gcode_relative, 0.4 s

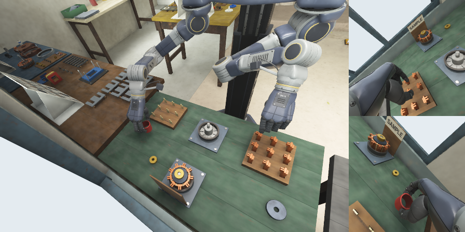R 547 -258 879, 0 0 -100, 97 26 0, 40, tips 15 19 124, 23 74 126, 6 74 125, -10 41 60, -21 41 54. L 394 193 953, 0 0 -100, -100 0 0, 14, tips 15 -27 124, 15 -67 126, 7 -44 74, -10 -40 66, -21 -39 60. Base. Camera 780 165 1441, -46 -45 -77, -53 83 -17

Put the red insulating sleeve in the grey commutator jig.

T1 G91 G1 X-10.4 Y22.9 Z45.9 A0.0 B0.0 C0.0 S25.1
T2 G91 G1 X0.0 Y0.0 Z0.0 A0.0 B0.0 C0.0 S13.8
